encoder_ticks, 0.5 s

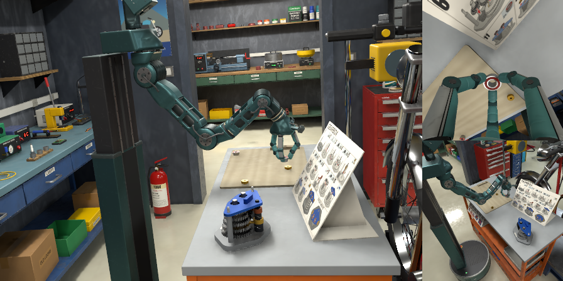R joints -3 35 95 17 -93 160, 587 59 131, 0 0 -100, -86 -51 0, 28, tips 0 -22 151, 19 11 151, -20 12 151. Torso joints 725. Base. Camera 972 -1595 633, -37 90 -24, 93 36 -9
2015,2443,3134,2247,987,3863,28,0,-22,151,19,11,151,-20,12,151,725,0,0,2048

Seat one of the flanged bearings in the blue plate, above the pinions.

2180,2458,3150,2273,945,3841,13,0,-2,140,-5,-4,136,5,-5,135,725,0,0,2048
